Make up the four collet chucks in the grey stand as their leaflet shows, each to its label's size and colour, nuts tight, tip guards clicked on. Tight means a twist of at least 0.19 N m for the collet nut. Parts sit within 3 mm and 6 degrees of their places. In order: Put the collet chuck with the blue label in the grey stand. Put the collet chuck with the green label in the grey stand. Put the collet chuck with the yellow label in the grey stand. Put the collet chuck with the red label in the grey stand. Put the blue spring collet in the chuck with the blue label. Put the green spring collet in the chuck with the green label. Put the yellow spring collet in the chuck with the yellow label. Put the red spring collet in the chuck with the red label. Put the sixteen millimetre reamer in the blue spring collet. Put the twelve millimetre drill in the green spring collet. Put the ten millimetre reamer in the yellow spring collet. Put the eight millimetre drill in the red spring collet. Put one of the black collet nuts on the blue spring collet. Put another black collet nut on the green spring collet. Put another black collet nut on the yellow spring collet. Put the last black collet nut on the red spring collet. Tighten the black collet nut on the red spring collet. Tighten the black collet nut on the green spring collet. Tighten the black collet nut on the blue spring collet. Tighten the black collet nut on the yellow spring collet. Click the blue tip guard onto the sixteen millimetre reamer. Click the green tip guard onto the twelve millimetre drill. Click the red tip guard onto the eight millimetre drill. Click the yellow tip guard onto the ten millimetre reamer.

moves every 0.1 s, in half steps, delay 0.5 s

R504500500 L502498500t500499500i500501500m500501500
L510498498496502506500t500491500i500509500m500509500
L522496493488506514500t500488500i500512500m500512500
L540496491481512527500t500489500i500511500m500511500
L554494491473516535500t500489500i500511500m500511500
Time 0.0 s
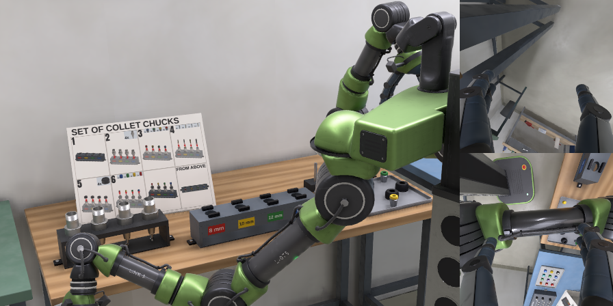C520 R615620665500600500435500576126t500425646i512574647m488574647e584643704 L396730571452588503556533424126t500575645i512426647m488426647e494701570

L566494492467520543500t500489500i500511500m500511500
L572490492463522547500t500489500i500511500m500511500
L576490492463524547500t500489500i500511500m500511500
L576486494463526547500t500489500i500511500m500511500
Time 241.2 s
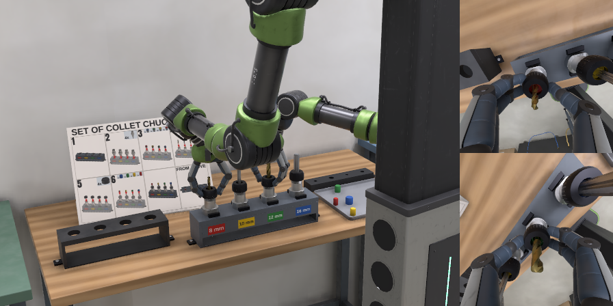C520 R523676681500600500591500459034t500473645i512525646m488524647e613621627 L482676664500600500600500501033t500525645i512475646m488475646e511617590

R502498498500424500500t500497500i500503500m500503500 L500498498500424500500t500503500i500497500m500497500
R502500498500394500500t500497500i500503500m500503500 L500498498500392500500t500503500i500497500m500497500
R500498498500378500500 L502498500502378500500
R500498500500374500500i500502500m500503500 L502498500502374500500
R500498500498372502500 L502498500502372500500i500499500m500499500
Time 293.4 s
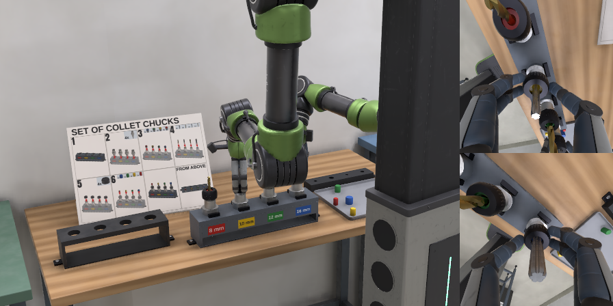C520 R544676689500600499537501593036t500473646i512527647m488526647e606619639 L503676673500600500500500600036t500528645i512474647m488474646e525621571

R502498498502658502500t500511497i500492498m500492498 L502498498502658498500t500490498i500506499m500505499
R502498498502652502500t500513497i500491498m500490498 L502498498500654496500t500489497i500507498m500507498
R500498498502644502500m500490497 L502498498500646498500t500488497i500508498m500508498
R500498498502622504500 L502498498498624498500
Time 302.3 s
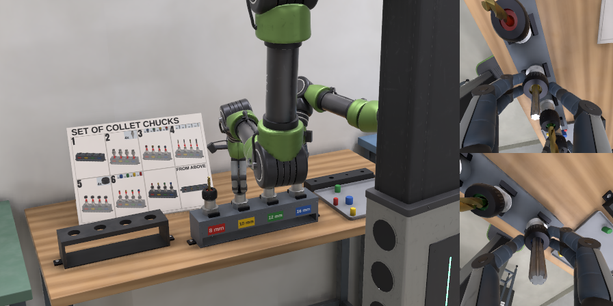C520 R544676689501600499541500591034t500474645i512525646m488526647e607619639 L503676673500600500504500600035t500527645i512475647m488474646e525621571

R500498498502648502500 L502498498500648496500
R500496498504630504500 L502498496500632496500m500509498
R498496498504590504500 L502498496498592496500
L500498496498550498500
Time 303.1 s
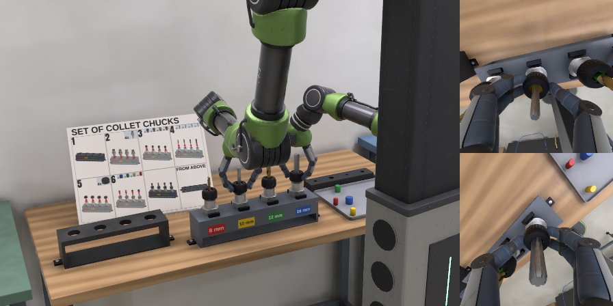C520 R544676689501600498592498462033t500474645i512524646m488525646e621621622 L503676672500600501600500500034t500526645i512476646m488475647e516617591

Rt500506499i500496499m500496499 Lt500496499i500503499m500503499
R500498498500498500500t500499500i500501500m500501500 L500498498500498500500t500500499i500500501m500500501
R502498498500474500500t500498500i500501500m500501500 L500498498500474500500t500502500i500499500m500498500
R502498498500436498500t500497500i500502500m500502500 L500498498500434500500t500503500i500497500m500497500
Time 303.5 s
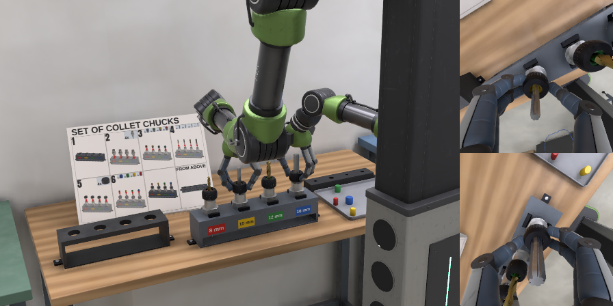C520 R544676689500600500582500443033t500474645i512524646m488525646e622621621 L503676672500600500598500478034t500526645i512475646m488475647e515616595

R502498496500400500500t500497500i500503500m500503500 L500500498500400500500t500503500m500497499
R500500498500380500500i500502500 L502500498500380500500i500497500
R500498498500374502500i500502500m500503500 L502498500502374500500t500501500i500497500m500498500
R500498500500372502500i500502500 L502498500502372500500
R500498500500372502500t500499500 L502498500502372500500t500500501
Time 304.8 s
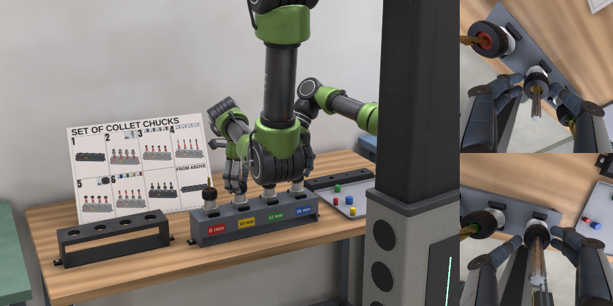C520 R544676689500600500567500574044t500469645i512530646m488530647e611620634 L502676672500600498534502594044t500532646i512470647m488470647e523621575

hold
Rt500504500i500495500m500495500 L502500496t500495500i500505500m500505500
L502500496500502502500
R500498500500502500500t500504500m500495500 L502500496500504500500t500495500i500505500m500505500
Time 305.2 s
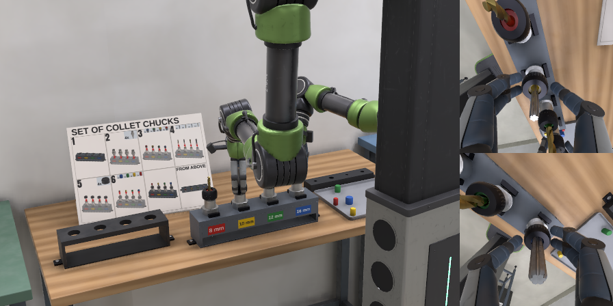C520 R544676689499600500536501593044t500469645i512530646m488530647e606619639 L502676673501600500498500600044t500532646i512470647m488470647e525621571

R500498500500504500500t500504501i500501500m500495500 Lt500495500i500505500m500505500
Rt500499501i500499500m500499500 L500500498500504500500t500499500i500501500m500501500
R500498498500510500500t500504499i500496499m500496499 L502500498500510500500t500494498i500504499m500504499
R502500498502546500500t500509497i500492498m500492498 L502500498498546500500t500489497i500507498m500507498
R500500498502586500500t500513496i500490498m500489497 L502500498498586500500t500486495i500510497m500510497
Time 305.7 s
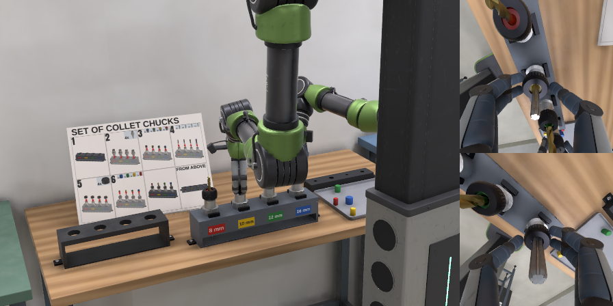C520 R544676689500600499536501593039t500471645i512528646m488527647e606619639 L503676673500600500498500600038t500528646i512473647m488473647e525621571

R502498498502622500500i500491498 L502500498500622500500
R502498498500644500500t500513496i500490498m500489497 L502498498502642500500t500486496i500510498
R502498498500654502500 L502498498502654498500
R500498498500658502500 L500498498502658498500m500510498
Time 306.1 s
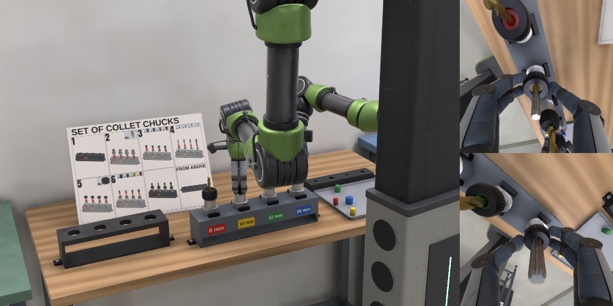C520 R544676689500600499538501592037t500472646i512527647m488526647e606619639 L503676672500600500501500600035t500527646i512475647m488475647e525621571

R500498498502652502500 L500498498500654496500i500510497
R500498498502644502500 L502498498500648496500
R500498498502622504500 L502498498498624496500
R500498498502580504500 L502498498498582498500
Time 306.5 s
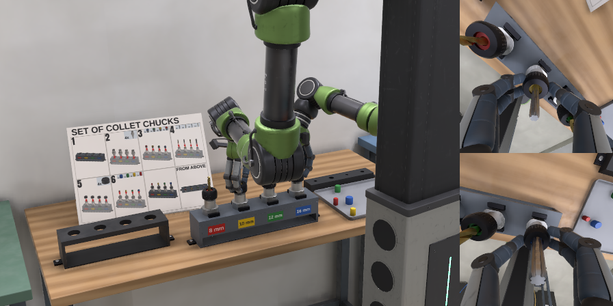C520 R544676689501600500582499557034t500474645i512525646m488524647e613621632 L503676672499600499554502584033t500526645i512476646m488476646e522621576

L502498498498542498500
R500498498502514500500
hold
L500498498
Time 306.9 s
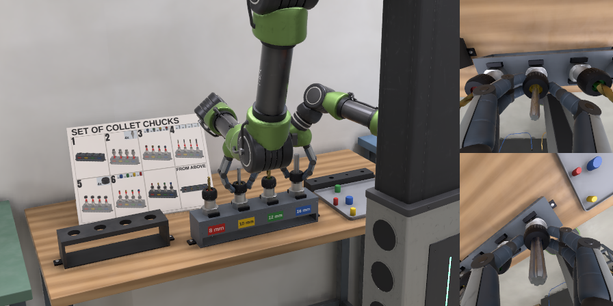C520 R544676689502600499597498476034t500474645i512525646m488524647e620621623 L503676672499600500599501514033t500526645i512476646m488476646e517618589

hold
Rt500511497i500492498m500491498 Lt500489497i500509498m500509498
Rt500505499i500497499m500496499 Lt500495499i500504499m500504499
R500498498500496500500t500499500i500501500m500501500 L500498498500496500500t500501500i500499500m500499500
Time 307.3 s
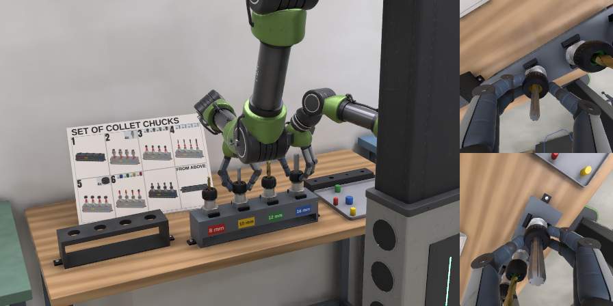C520 R544676689500600499583500444034t500474645i512525646m488524647e622621621 L503676672500600500598500479032t500525645i512475646m488475647e515616595

R500498496500466500500t500498500i500502500m500502500 L500498498500466500500t500502500i500498500m500498500
R502498496500428500500t500497500i500503500m500503500 L500498498500428500500t500503500i500497500m500497500
R502500496500396500500t500497500i500503500m500503500 L500500498500394500500t500503500i500496500m500496500
R500498498500380502500t500497500 L502500498502378500500t500503500
R500498498500374502500 L502498500502374500500
R500498500500372502500i500501500m500502500 L502498500502372500500m500498500
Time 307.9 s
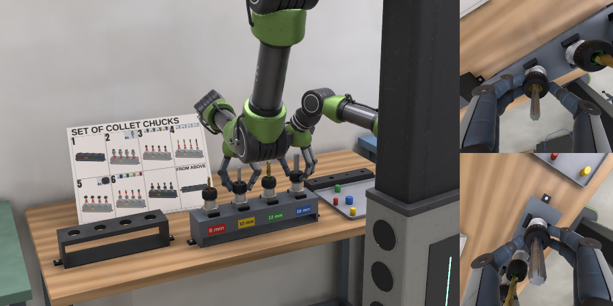C520 R544676689500600499583500444035t500473645i512526647m488525647e622621621 L503676672500600499598500479034t500526645i512475647m488475647e515616595

R500498500500370502500 L502498500502372500500i500499500m500499500
R500498500500370502500 L502498498502372502500
R500498500498370500500 L502498498502372502500
R502498498498374500500 L500498498502376502500
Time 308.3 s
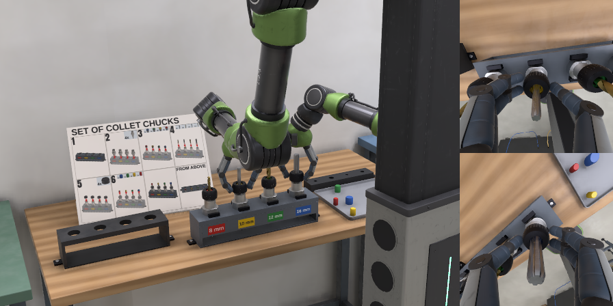C520 R544676689501600499599499488042t500470645i512529647m488528647e620621623 L503676672500600499596500526042t500530645i512471647m488471647e517618588

R500496498498404500500 L500498500504406500500
R500498498498444500500 L502498502504444500500
R500498498
hold
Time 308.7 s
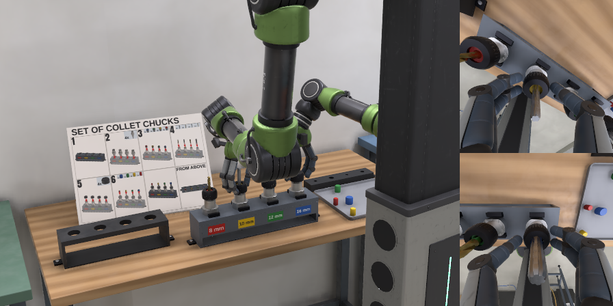C520 R544676689500600501583499556044t500469645i512530647m488530647e613621632 L503676672500600498555501583044t500531645i512470647m488470647e522621577

hold
hold
Rt500504501i500495500m500494500 L500498496t500495500i500505500m500506500
L500498496500502500500
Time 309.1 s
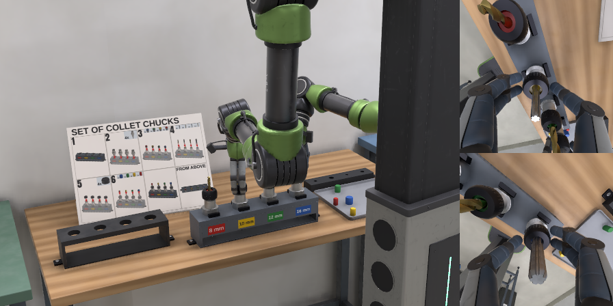C520 R544676689499600500539500592044t500469645i512530647m488530647e607619639 L502676673501600500502500600044t500531645i512470647m488470647e525621571

R502498500500502500500t500505500i500495500m500494500 Lt500495500i500505500
R502498500500504500500t500506500i500495500m500499500 L502498498500504500500t500501500i500505500m500506500
Rt500506500i500500499 Lt500498499i500502499m500502499
R500500498500510500500t500505498i500497499m500495498 L502498498500510500500t500492498i500505498m500506498
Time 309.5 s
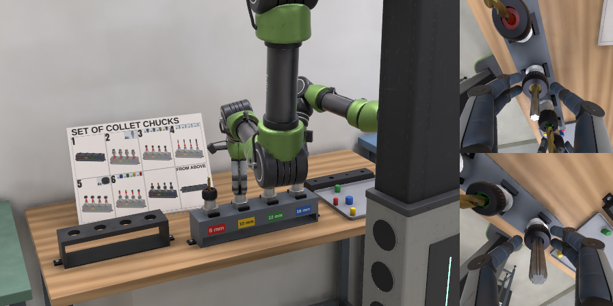C520 R544676689500600500536501593044t500469645i512530647m488530647e606619639 L503676673500600500498500600044t500531645i512470647m488470647e525621571

R500500498500546500500t500509496i500493498m500490497 L502500498500544500500t500487496i500508497m500508497
R500500500502586500500t500513495i500489497m500487496 L502500498500586500500t500486496i500509498m500510497
R502498500502622500500m500488497 L502500498500622500500
R502498498500644500500 L502498498500644500500i500509498
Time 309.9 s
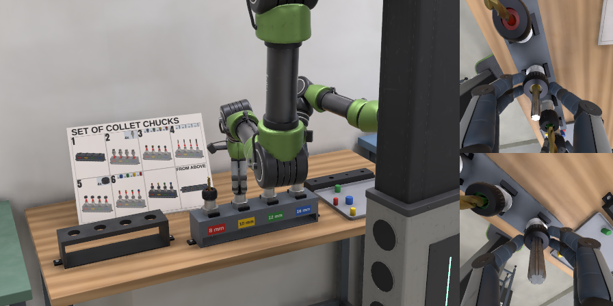C520 R544676689500600499537501593035t500473646i512525647m488526647e606619639 L503676672500600500500500600037t500529646i512474647m488475647e525621571

R502498498500654502500i500491498m500490497 L502498498502654498500
R500498498500658502500 L502498498502660498500
R500498498502652502500 L502498498500654498500
R500498498502644502500 L502498498500646498500
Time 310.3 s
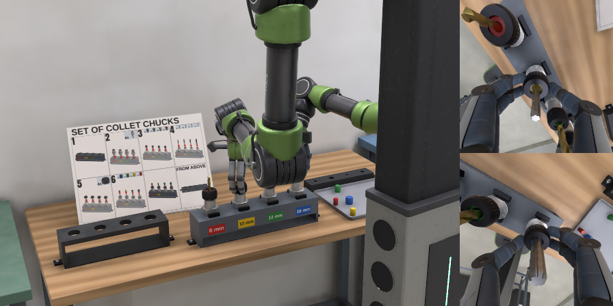C520 R544676689501600500561500579033t500474645i512524646m488524646e608619637 L503676672500600499527501596034t500527645i512475646m488476646e524621572

R500496498504622504500 L502498498498624498500
R500496498504580504500 L502498498498582496500
R500496498504542502500 L502498498498542498500
hold
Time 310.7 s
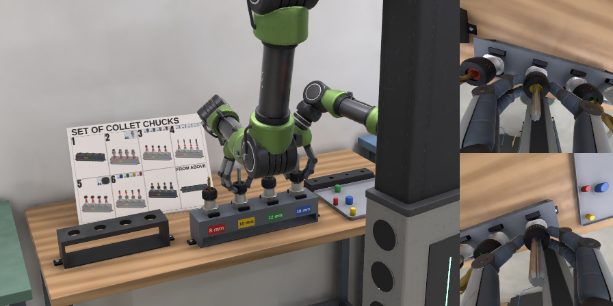C520 R544676689502600499600499506033t500474645i512524646m488524646e617621627 L503676672499600500590501544033t500527645i512475646m488476646e520620582

hold
hold
hold
R500498498500498500500t500511497i500492498m500491498 Lt500490497i500508498m500508498
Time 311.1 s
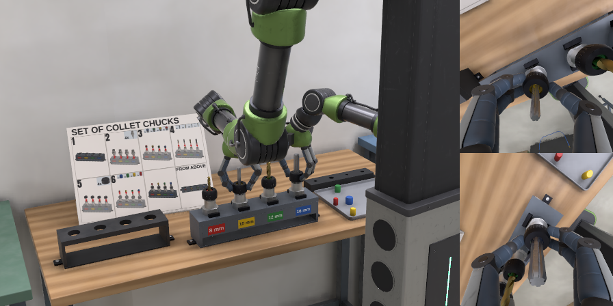C520 R544676689500600499584500447033t500474645i512524646m488524646e622621621 L503676672500600500598500482033t500526645i512475646m488476646e516616593

R500498498500492500500t500504499i500497499m500496499 L500498498500492500500t500496499i500503499m500503499
R502498498500458500500t500499500i500501500m500501500 L500498498500458500500t500501500i500499500m500499500
R502498496500420500500t500498500i500502500m500502500 L500498498500420500500t500502500i500498500m500498500
R502498496500390500500t500497500i500503500m500503500 L500498498500390500500t500503500i500497500m500497500
R500498498500378500500t500497500i500504500m500504500 L502498498500378500500t500502500i500497500
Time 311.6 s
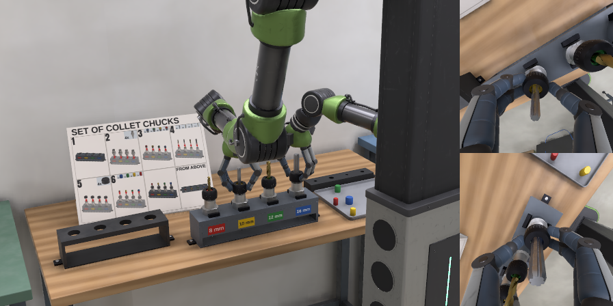C520 R544676689500600500582500443033t500474645i512524646m488524646e622621621 L503676672500600500598500478033t500526645i512475646m488476646e515616595

R500498498500372502500i500503500m500503500 L502498498500374500500m500498500
R500498500498372502500m500502500 L502498498502372500500m500498500
R500498500498370502500i500501500m500501500 L500500500502372500500i500499500m500498500
R500498500498372500500i500501500m500501500 L502500500502372500500
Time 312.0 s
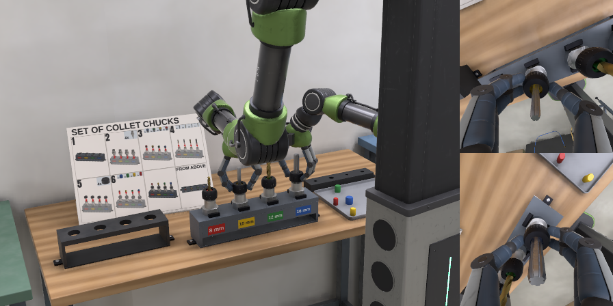C520 R544676689501600500591499459037t500472645i512526646m488526647e621621621 L503676672500600500600500496037t500528645i512474646m488474646e516617592

R500498498498372500500t500499500 L500498498502372502500t500501500i500499500
R502498498498378500500 L502498498502378502500
R502498498498412500500 L502496500504412502500
R502498498498450500500
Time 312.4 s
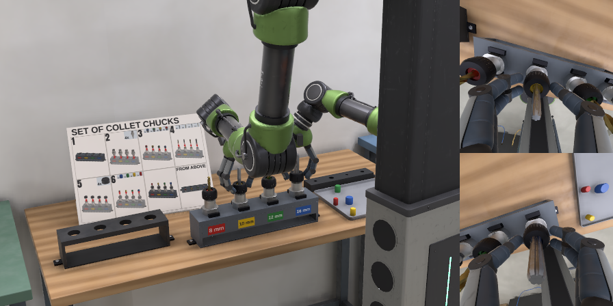C520 R544676689501600500596499527043t500469645i512529646m488529647e616621627 L503676672500600498579501561042t500530645i512471646m488472646e520620582

hold
hold
hold
hold
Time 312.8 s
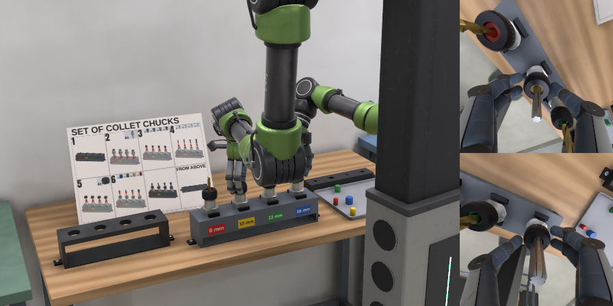C520 R544676689500600500555500583044t500469645i512530646m488530647e609620637 L502676672500600498520502598043t500531645i512470646m488470646e524621573

R500498498t500504500i500495500m500495500 Lt500496500i500505500m500505500
R500498500500502500500
Rt500504500m500495500 L500500498500502500500
R500498500500504500500t500504500i500495500m500495500 Lt500501500i500504500m500505500
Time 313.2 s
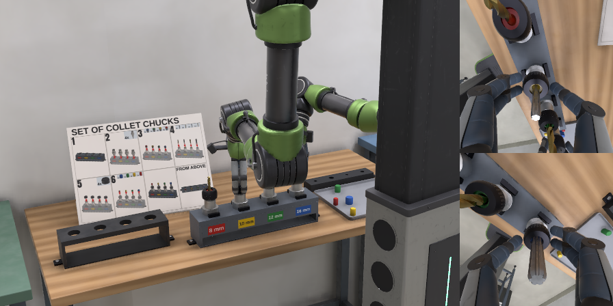C520 R544676689500600499536501593044t500469645i512530646m488530647e606619639 L503676673500600500499500600044t500531645i512470646m488470646e525621571

Rt500499500i500495500m500501500 L502500498500504500500i500504500m500499500
R500498498502510500500t500501500i500499500m500499500 L502500498500510500500t500498500i500501500m500501500
R500500498502546500500t500506499i500497499m500495499 L502500498500546500500t500492499i500504499m500505499
R500500498502586500500t500510497i500494498m500492498 L500500498500586500500t500489498i500507498m500508498
R500500498500622500500m500492498 L502500498500622500500t500491498m500506498
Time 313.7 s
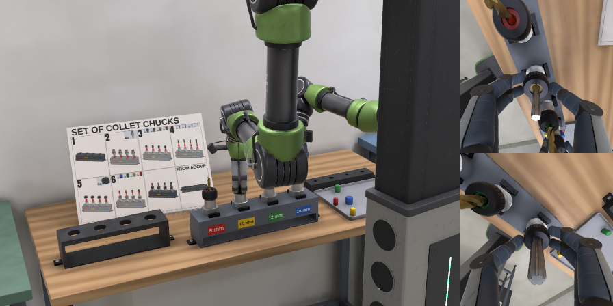C520 R544676689500600499536501593037t500472645i512526646m488526647e606619640 L503676673500600500499500600037t500528645i512474646m488474646e525621571

R502498498500644500500t500510497i500493498m500491497 L502498498500644498500t500491498i500508498m500506498
R502498498500654502500t500511497i500492498m500490497 L502498498502654498500t500490497i500508498m500507498
R502498498500658502500t500512497i500491498m500489497 L502498498502658498500t500488496i500509497
R500498498502652504500t500513497 L502498498500654496500m500508498
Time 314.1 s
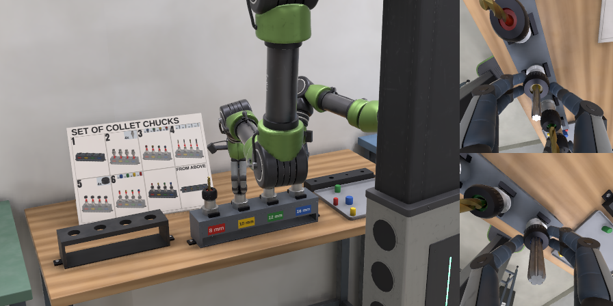C520 R544676689500600500543500590036t500472645i512525647m488526647e607619639 L503676672500600500506500600036t500528645i512475647m488475647e525621571

R500498496502644502500 L502498498500646498500t500488497
R500498498504622504500 L502496498498624498500
R498498498504582504500 L502496498498582498500
hold
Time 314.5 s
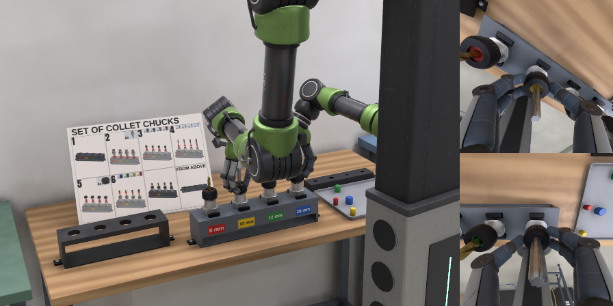C520 R544676689502600500592499538033t500474645i512524646m488525646e614621630 L503676672499600499571501570034t500527645i512476646m488476646e521620579

hold
hold
hold
Rt500510497m500490498 Lt500491498i500509498m500507498
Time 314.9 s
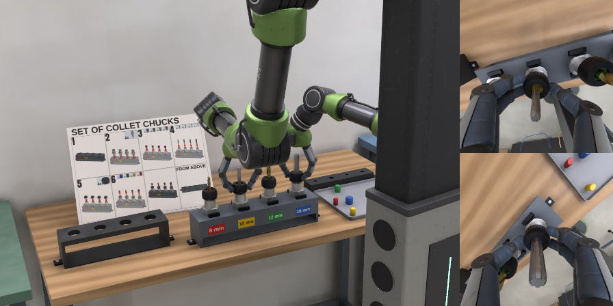C520 R544676689501600498591498459033t500474645i512523646m488524646e621621622 L503677672499600501600501496034t500527645i512476646m488476646e516617591

R500498496500492500500t500504499i500496499m500496499 L500498498500492500500t500496499i500504499m500503499
R500498496500458498500t500499500i500501500m500501500 L500498498500458500500t500501500i500499500m500499500
R500498496500420498500t500498500i500502500m500502500 L500498498502420500500t500502500i500498500m500498500
R500500496500390500500t500497500i500503500m500503500 L500498498502390500500t500503500i500497500m500497500
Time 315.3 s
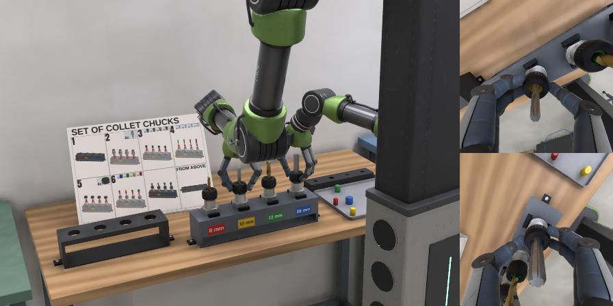C520 R544676689500600500582500443033t500475645i512524646m488525646e622621621 L503676672500600500598500478034t500526645i512475646m488476646e515616595

R500498498500376502500t500497500i500504500m500504500 L500498498502378500500i500497500
R500498498500372502500i500503500 L502498498500374500500
R500498500500370502500i500503500 L502498500502372500500
R500498500500370502500t500499500 L502500500502372500500
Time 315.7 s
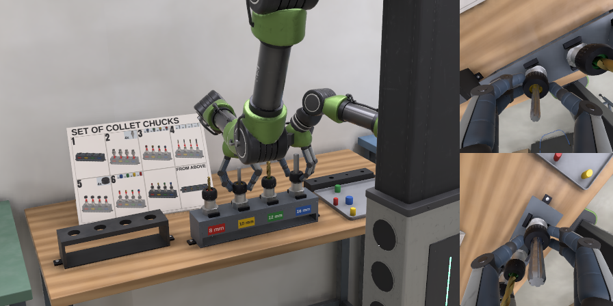C520 R544676689500600500588499452036t500473645i512525647m488526647e622621621 L503676672500600499599500489036t500528645i512474646m488474646e516616594

R500498500498370500500 L502500500502372500500m500498500
R500498500498372500500 L500498498502372500500i500499500
R502498498498378500500 L500498498502378502500t500501500
R502496498498412500500 L502496500504412502500
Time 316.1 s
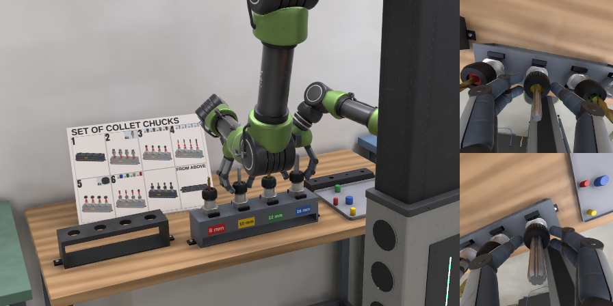C520 R544676689501600500598499518043t500470645i512529647m488530647e618621625 L503676672500600499584501554042t500530645i512471646m488472646e519619584

hold
hold
hold
L500500498500498500500
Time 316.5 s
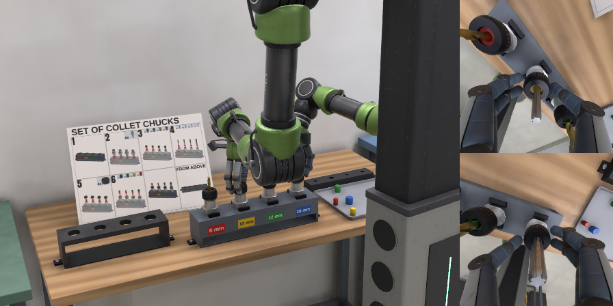C520 R544677689500600501562500578044t500469645i512530647m488530647e611620635 L503676672500600498528502596043t500530645i512471646m488470646e523621575

L500500498
hold
hold
R500500498t500504500i500495500m500495500 L502498498500502500500t500496500i500504500m500505500
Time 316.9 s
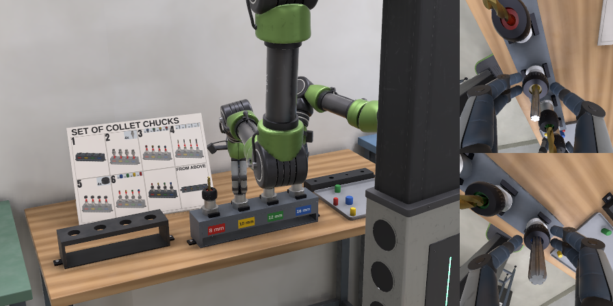C520 R544676689500600500536500593044t500469645i512530647m488530647e606619639 L503676673500600500499500600044t500531645i512470646m488470646e525621571

hold
R500500498500502500500t500504500i500495500m500495500 Li500504500
Rt500504500i500495500m500495500 L502500498500502500500t500496500i500504500m500504500
R500500498500504500500t500501500i500499500m500499500 L502500498500504500500t500501500i500504500m500499500
R502500498500510500500t500505499i500496499m500495499 L500500498500510500500t500501500i500499500m500501500
R502500498500546500500t500510497i500493497m500492497 L502500496500546500500t500495499i500503499m500504499
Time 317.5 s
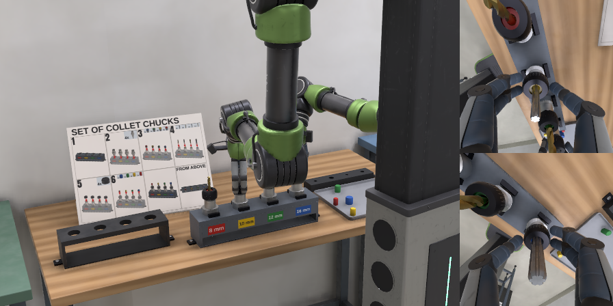C520 R544676689500600500536500593040t500471645i512528647m488528647e606619640 L503676673500600500498500600040t500529645i512472646m488472646e525621571

R502500498500586500500t500513496i500490497m500489497 L502500496500586500500t500489497i500506498m500508498
R500500498500622500500 L502498498500622500500t500486496i500510497m500510497
R500498498502642500500i500491498m500489497 L502498498500644498500i500509498
R502498498502654500500 L502498498502654498500
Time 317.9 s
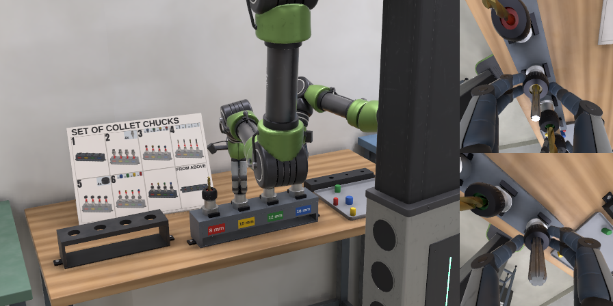C520 R544676689500600499538500593036t500473645i512526647m488526647e606619640 L503676673500600500500500600037t500528645i512475646m488473647e525621571

R502498498502658502500 L502498498502658498500t500488497m500508498
R502498498502654502500 L500498498502654496500
R500498498502646504500 L502498498500646496500
R500498498502622504500 L502496498498624498500
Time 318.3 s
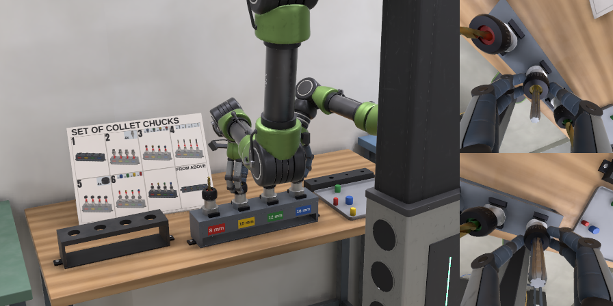C520 R544677689501600500575500566034t500474645i512524646m488525646e610620635 L503677672499600499545501589034t500527645i512476646m488476646e523621574

R498498498504580504500 L502496498498582498500
Lt500489497i500507498m500507498
Lt500492499i500506499m500506499
hold
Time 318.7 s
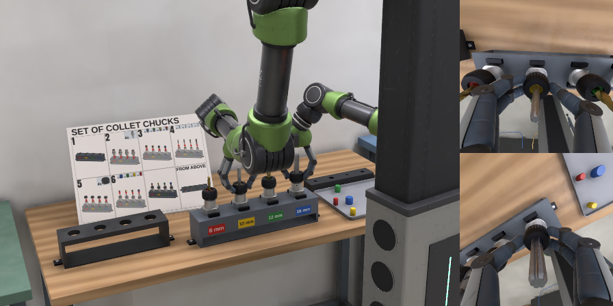C520 R544677689502600499599498485034t500474645i512524646m488525646e618621625 L503677672499600501597501524034t500527645i512476646m488476646e518619585

R500498498500502500500
Lt500491497i500508498m500508498
Lt500490497i500509498m500509498
Rt500511497i500492498m500491498 Lt500491497i500508498m500508498
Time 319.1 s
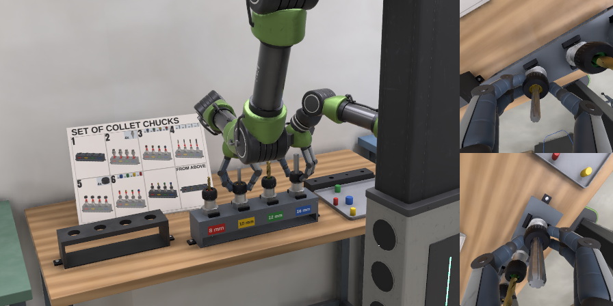C520 R544677689500600499583500444034t500474645i512524646m488525646e622621621 L503677672500600500598500480034t500526645i512475646m488475646e516616594

Rt500504499i500497499m500496499 Lt500496499i500503499m500503499
R500498498502496500500t500499500i500501500m500501500 L500498496500496500500t500501500i500499500m500499500
R500498496500466500500t500498500i500502500m500502500 L500498498500468500500t500502500i500498500m500498500
R500498496500428500500t500497500i500503500m500503500 L500500498500428500500t500503500i500497500m500497500
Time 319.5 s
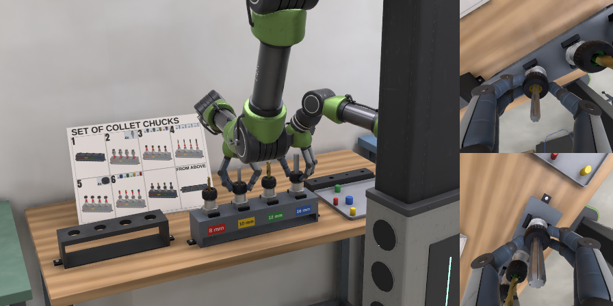C520 R544677689500600499582500443034t500474645i512524646m488525646e622621621 L503676672500600500598500479034t500526645i512475646m488475646e515616595

R500498496500394500500t500497500 L500500498500396500500t500503500i500497500m500497500
R500498498500378500500i500502500m500502500 L502500498500378500500i500497500m500497500
R500498500500372502500i500502500m500502500 L502498498500374500500
R500498500500372502500i500502500 L502498498502372500500
R500498500500372502500 L500498500502372500500i500499500m500499500
R500498498500372502500t500499500 L500498500502372502500
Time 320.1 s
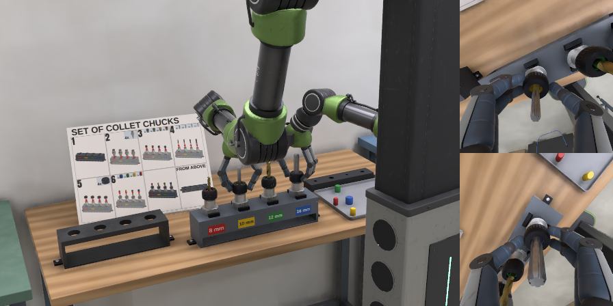C520 R544677689500600499590499456039t500471645i512527646m488527647e621621621 L503676672500600500600500493039t500529645i512473646m488473646e516617593

R500498498498372500500i500501500 L502498500502372502500
R502498498498374500500t500499501 L502498498502376502500
R500496498498404500500 L502498500504406502500
R500496498498442500500 L502498500504444502500
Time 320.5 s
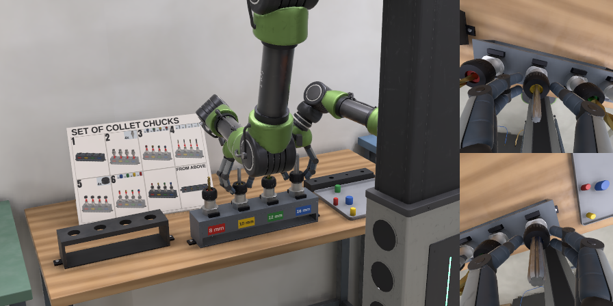C520 R544677689501600500597499523043t500469645i512529646m488530647e616621627 L503677672500600498581501558043t500531645i512470646m488470647e520620582

hold
L502498498
L502498498500498500500
hold
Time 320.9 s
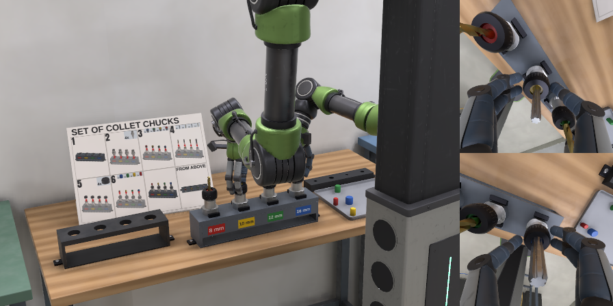C520 R544677689500600501558500581044t500469645i512530646m488530647e609620636 L503677672500600498523502597044t500531645i512470646m488470647e524621573

hold
hold
hold
R502500500
